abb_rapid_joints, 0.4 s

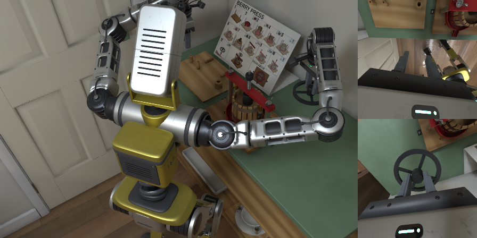R joints 131 74 -107 94 -77 112 -115, 386 -427 289, 0 -1 -100, 69 72 0, 29. L joints 114 21 -84 76 -70 109 -166, 461 84 332, 0 0 -100, -72 -69 0, 44. Torso joints 329. Base. Camera -671 -473 1198, 61 34 -72, 40 -91 -9
T_ROB_R: MoveAbsJ [131.5,73.6,-107.1,93.7,-77.1,112.0,-115.4], vmax, fine, tool0;
T_ROB_R: g_MoveTo 29.3;
T_ROB_L: MoveAbsJ [114.1,20.7,-83.9,76.3,-70.5,109.0,-166.3], vmax, fine, tool0;
T_ROB_L: g_MoveTo 43.7;
Set_torso [328.8];
Set_base [0.0,0.0,0.0];

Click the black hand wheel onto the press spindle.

T_ROB_R: MoveAbsJ [129.0,62.3,-102.8,97.1,-69.0,109.4,-116.1], vmax, fine, tool0;
T_ROB_R: g_MoveTo 19.3;
T_ROB_L: MoveAbsJ [114.0,20.8,-83.9,76.5,-70.5,108.8,-166.2], vmax, fine, tool0;
Set_torso [329.8];
Set_base [0.0,0.1,0.0];
